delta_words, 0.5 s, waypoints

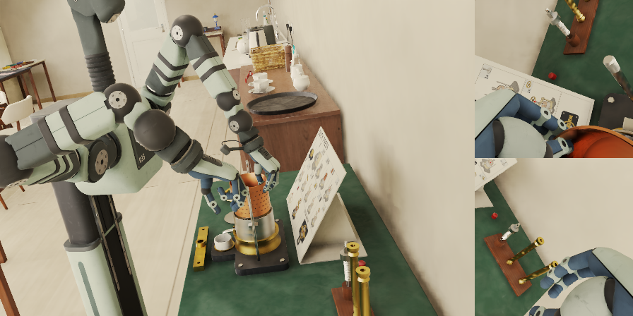R -81 379 779, 0 100 0, 98 0 21, 19, tips 13 23 104, 20 55 105, 5 55 105, -8 34 55. L -4 545 1203, -19 98 10, -84 -21 50, 0, tips 13 -33 104, 20 -42 105, 5 -43 105, -9 -36 47. Base. Camera 759, -5 34 94, 99 15 0

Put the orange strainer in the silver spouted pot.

R right 0 open 1t500500500i500500500r500500500 L left 1 down 7 near 1 tipaway 0t509461472i493522487m498520485r500500501 B500500500
